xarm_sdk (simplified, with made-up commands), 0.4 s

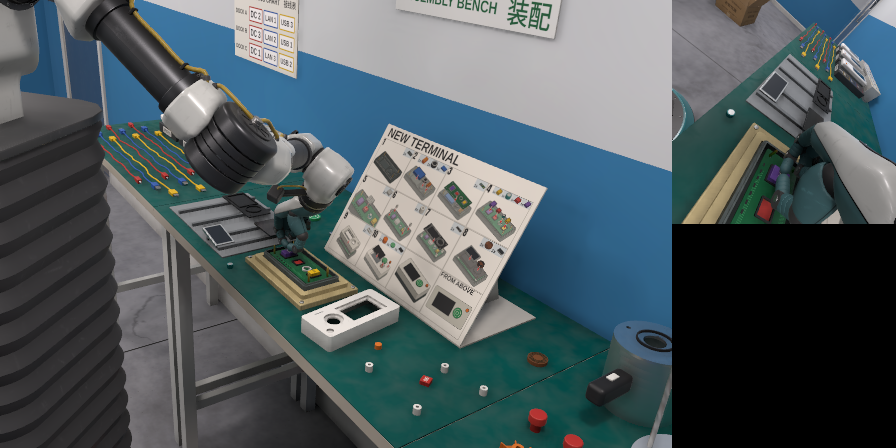R 319 -406 36, 0 1 -100, 63 78 0, 0, tips 18 37 106, 19 52 107, 6 43 74, -10 40 66, -22 39 60. Base. Camera -791 -803 625, 88 24 -41, 29 -96 5
arm.set_servo_cartesian([318.6, -405.9, 35.7, 179.8, -0.3, 141.2])
arm.set_gripper_position(0)
arm.move_thumb(17.8, 36.9, 106.2)
arm.move_index(19.5, 52.0, 107.5)
arm.move_middle(6.5, 43.3, 74.1)
arm.move_ring(-10.3, 40.1, 66.3)
arm.move_little(-21.7, 39.0, 59.9)
base.move(0.0, 0.0, 0.0)

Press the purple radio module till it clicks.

arm.set_servo_cartesian([319.8, -405.7, 32.3, 179.8, -0.2, 141.2])
arm.move_thumb(17.7, 40.6, 106.0)
arm.move_index(19.5, 51.3, 107.1)
arm.move_middle(5.7, 43.9, 74.0)
arm.move_ring(-10.4, 40.1, 66.4)
arm.move_little(-21.3, 39.1, 59.9)
base.move(0.1, 0.1, 0.0)
